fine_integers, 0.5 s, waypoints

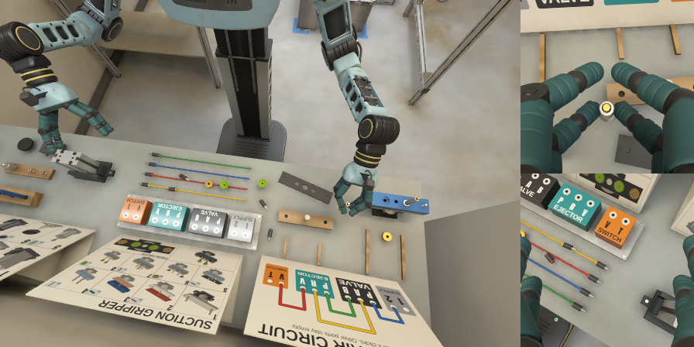R 447 -301 286, 58 34 -74, 50 -87 0, 112, tips 19 -66 131, 19 66 131, -19 66 131, -19 -66 131. L 483 417 155, 70 -6 -71, -9 -100 0, 5, tips 19 11 131, 19 -11 131, -19 -13 132, -19 13 132. Base. Camera 651 225 803, -33 -9 -94, -17 98 -4
44703,-30125,28604,-26723,-7167,-10312,11170,1857,-6600,13109,1857,6586,13115,-1857,6587,13114,-1857,-6593,13112,48323,41708,15529,28665,-1267,11868,495,1856,1063,13101,1857,-1052,13117,-1857,-1282,13157,-1857,1273,13160,0,0,0

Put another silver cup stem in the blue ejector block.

44604,-30054,28666,-26732,-7168,-10314,11170,1857,-6583,13116,1857,6567,13123,-1857,6567,13122,-1857,-6567,13123,37605,50175,18343,29400,2042,12114,512,1856,1082,13108,1857,-1087,13129,-1857,-379,12858,-1857,370,12859,-8,14,2
